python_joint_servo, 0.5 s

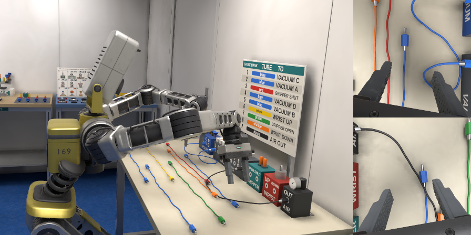R joints 120 40 -119 88 -86 96 -60, 501 -307 87, 5 -38 -92, -98 -20 2, 60. L joints 110 21 -104 82 -86 102 -44, 506 152 87, 9 36 -93, 98 -19 2, 60. Torso joints 240. Base. Camera -87 -1348 521, 31 93 -19, 95 -31 6
right.servo_j([2.099, 0.704, -2.071, 1.543, -1.504, 1.671, -1.054])
right.gripper.move(0.060)
left.servo_j([1.927, 0.366, -1.810, 1.426, -1.505, 1.783, -0.775])
left.gripper.move(0.060)
torso.move(0.240)
base.move(0.000, 0.000, 0.000)

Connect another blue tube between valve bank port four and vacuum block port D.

right.servo_j([2.067, 0.689, -2.082, 1.555, -1.469, 1.663, -0.836])
left.servo_j([1.892, 0.415, -1.836, 1.428, -1.481, 1.804, -0.642])
torso.move(0.241)
